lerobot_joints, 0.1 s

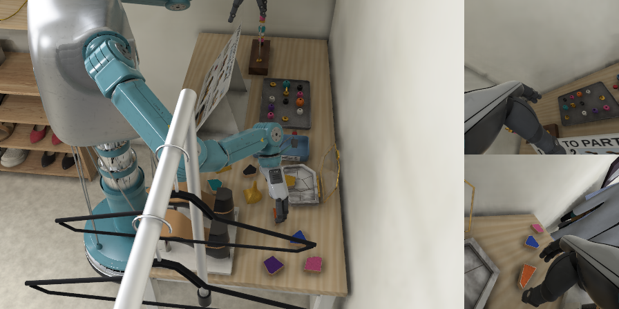R joints 43 62 -56 91 36 -97 125, 419 -515 55, 0 0 -100, -14 -99 0, 72, tips 15 3 124, 21 90 126, 4 91 125. L joints 73 9 -43 100 29 -115 50, 532 60 345, 0 0 -100, -100 0 0, 96, tips 15 12 123, 21 -106 124, 4 -106 125. Torso joints 350. Base. Camera 44 -1197 1064, 23 66 -72, 95 -33 0
{"right_j1.pos": 42.6, "right_j2.pos": 62.1, "right_j3.pos": -56.3, "right_j4.pos": 90.8, "right_j5.pos": 36.3, "right_j6.pos": -96.8, "right_j7.pos": 124.7, "right_grip.pos": 75, "right_thumb_x.pos": 15.2, "right_thumb_y.pos": 3.2, "right_thumb_z.pos": 124.4, "right_index_x.pos": 20.7, "right_index_y.pos": 90.0, "right_index_z.pos": 125.6, "right_middle_x.pos": 4.3, "right_middle_y.pos": 90.6, "right_middle_z.pos": 125.1, "left_j1.pos": 73.3, "left_j2.pos": 8.7, "left_j3.pos": -43.2, "left_j4.pos": 99.6, "left_j5.pos": 29.3, "left_j6.pos": -115.0, "left_j7.pos": 49.8, "left_grip.pos": 100, "left_thumb_x.pos": 15.2, "left_thumb_y.pos": 12.0, "left_thumb_z.pos": 123.1, "left_index_x.pos": 21.2, "left_index_y.pos": -105.6, "left_index_z.pos": 124.2, "left_middle_x.pos": 4.1, "left_middle_y.pos": -106.2, "left_middle_z.pos": 125.3, "t1.pos": 349.9, "forward.pos": 0.0, "left.pos": 0.0, "turn_left.pos": 0.0}

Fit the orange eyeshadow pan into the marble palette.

{"right_j1.pos": 42.0, "right_j2.pos": 61.4, "right_j3.pos": -56.4, "right_j4.pos": 89.6, "right_j5.pos": 36.0, "right_j6.pos": -95.9, "right_j7.pos": 125.0, "right_grip.pos": 75, "right_thumb_x.pos": 15.2, "right_thumb_y.pos": 3.3, "right_thumb_z.pos": 124.4, "right_index_x.pos": 20.6, "right_index_y.pos": 90.2, "right_index_z.pos": 125.6, "right_middle_x.pos": 4.6, "right_middle_y.pos": 90.2, "right_middle_z.pos": 125.1, "left_j1.pos": 73.2, "left_j2.pos": 8.7, "left_j3.pos": -43.2, "left_j4.pos": 99.6, "left_j5.pos": 29.3, "left_j6.pos": -115.0, "left_j7.pos": 49.8, "left_grip.pos": 100, "left_thumb_x.pos": 15.2, "left_thumb_y.pos": 12.0, "left_thumb_z.pos": 123.1, "left_index_x.pos": 21.2, "left_index_y.pos": -105.6, "left_index_z.pos": 124.2, "left_middle_x.pos": 4.1, "left_middle_y.pos": -106.2, "left_middle_z.pos": 125.3, "t1.pos": 349.9, "forward.pos": -0.2, "left.pos": -0.1, "turn_left.pos": 0.0}
